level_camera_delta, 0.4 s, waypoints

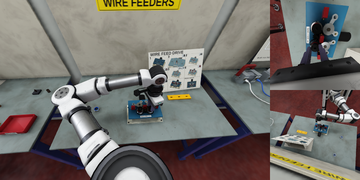R 91 484 326, 0 100 0, -38 0 93, 26. Base. Head -4 47. Camera 596, 0 73 69, 100 0 0

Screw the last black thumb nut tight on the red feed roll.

R501499500500500500515 B500500500
